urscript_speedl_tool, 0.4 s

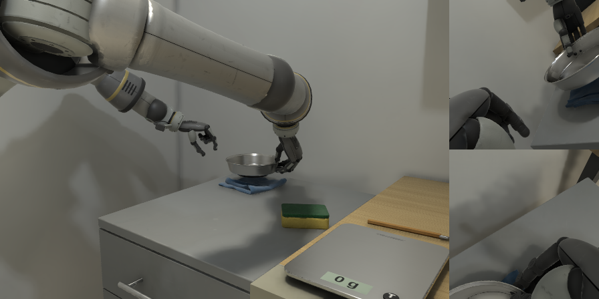R 146 260 1057, -47 73 50, 81 58 -8, 0, tips 13 34 104, 18 44 105, 3 46 105, -10 45 102, -24 42 92. L -49 251 1198, 42 91 0, -91 42 -1, 15, tips 12 -20 105, 13 -59 105, 5 -36 62, -8 -34 55, -18 -33 50. Camera 1046, 0 20 98, 100 0 0

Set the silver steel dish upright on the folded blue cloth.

speedl(in_tool([-0.014, 0.018, 0.021, 0.00, 0.00, 0.00]), a=5) # right
rq_move(255) # right
set_thumb([0.000, 0.000, 0.000]) # right
set_index([0.000, 0.000, 0.000]) # right
set_middle([0.000, 0.000, 0.000]) # right
set_ring([0.000, 0.000, 0.000]) # right
set_little([0.000, 0.000, 0.000]) # right
speedl(in_tool([0.000, 0.000, 0.000, 0.00, 0.00, 0.00]), a=5) # left
rq_move(208) # left
set_thumb([0.000, 0.000, 0.000]) # left
set_index([0.000, 0.000, 0.000]) # left
set_middle([0.000, 0.000, 0.000]) # left
set_ring([0.000, 0.000, 0.000]) # left
set_little([0.000, 0.000, 0.000]) # left
